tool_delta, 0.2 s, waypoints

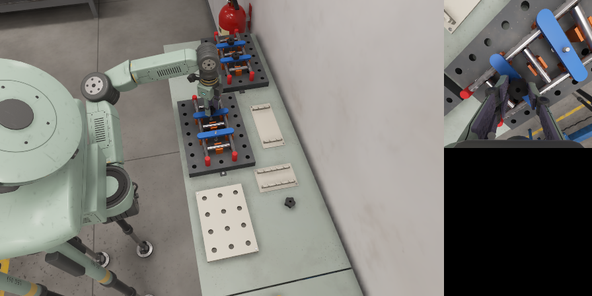R -45 904 773, 0 100 0, -47 0 -88, 32. Base. Camera 1006, 0 84 55, 100 0 0

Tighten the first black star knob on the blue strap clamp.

R500500500500500551469
